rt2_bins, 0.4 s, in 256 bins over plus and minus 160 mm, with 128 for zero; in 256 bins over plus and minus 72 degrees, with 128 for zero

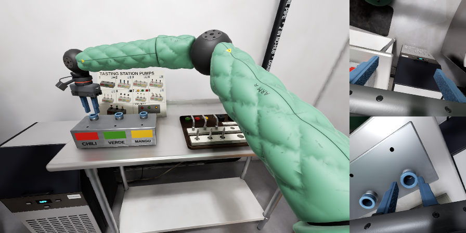R 754 312 1077, 0 0 -100, 31 95 0, 38. L 485 515 1200, 0 0 -100, 0 100 0, 110. Base. Head -6 27. Camera 151 -2 1342, 88 -10 -46, -10 -99 1

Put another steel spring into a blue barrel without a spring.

0 128 94 138 128 128 128 166 128 128 128 128 128 128 0 128 128 128 128 128
